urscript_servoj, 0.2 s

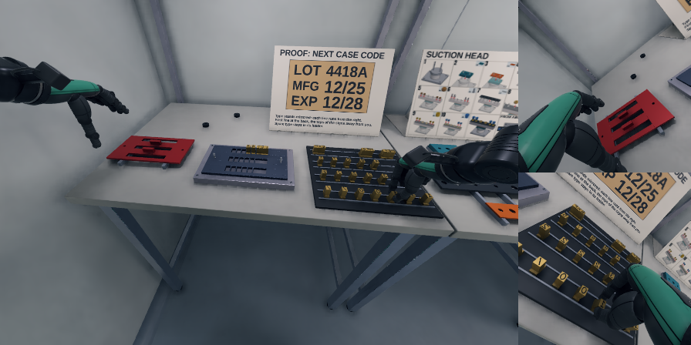R joints 28 100 -22 127 65 -54 54, 476 -356 29, 0 0 -100, 99 -14 0, 3, tips 15 33 125, 16 58 127, 6 43 74, -10 40 66, -22 39 60. L joints 86 73 -59 103 72 -59 22, 612 332 150, 24 -4 -97, -96 15 -24, 96, tips 15 12 123, 21 -106 124, 4 -106 125, -13 -107 122, -28 -104 102. Torso joints 180. Base. Camera 181 -4 373, 74 -4 -67, -5 -100 1
servoj([0.4942, 1.7423, -0.3842, 2.2213, 1.1327, -0.9503, 0.9358]) # right
rq_move(247) # right
set_thumb([0.015, 0.033, 0.125]) # right
set_index([0.016, 0.058, 0.127]) # right
set_middle([0.006, 0.043, 0.074]) # right
set_ring([-0.010, 0.040, 0.066]) # right
set_little([-0.022, 0.039, 0.060]) # right
servoj([1.5067, 1.2738, -1.0220, 1.7947, 1.2501, -1.0330, 0.3835]) # left
rq_move(0) # left
set_thumb([0.015, 0.012, 0.123]) # left
set_index([0.021, -0.106, 0.124]) # left
set_middle([0.004, -0.106, 0.125]) # left
set_ring([-0.013, -0.107, 0.122]) # left
set_little([-0.028, -0.104, 0.102]) # left
set_torso([0.180])
set_base([0.000, 0.000, 0.0000])

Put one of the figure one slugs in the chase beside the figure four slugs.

servoj([0.5124, 1.7542, -0.3615, 2.2216, 1.1778, -0.9717, 0.9144]) # right
rq_move(255) # right
set_thumb([0.016, 0.047, 0.120]) # right
set_index([0.018, 0.043, 0.121]) # right
set_middle([0.006, 0.043, 0.071]) # right
set_ring([-0.010, 0.040, 0.063]) # right
set_little([-0.021, 0.039, 0.057]) # right
servoj([1.5066, 1.2749, -1.0218, 1.7955, 1.2507, -1.0326, 0.3834]) # left
